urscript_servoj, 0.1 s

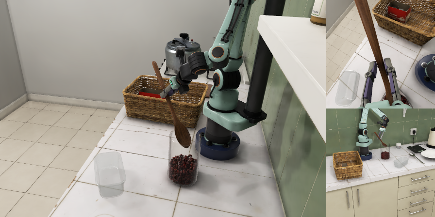R joints -73 8 -43 135 56 52 81, 213 -51 264, -5 -70 -72, -100 7 0, 17. Camera 695 599 634, -52 -72 -47, -82 57 3
servoj([-1.2739, 0.1329, -0.7528, 2.3595, 0.9767, 0.9052, 1.4135])
rq_move(208)

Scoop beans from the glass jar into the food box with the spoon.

servoj([-1.3231, 0.3765, -0.6908, 2.2906, 1.0553, 0.9879, 1.4345])
rq_move(255)
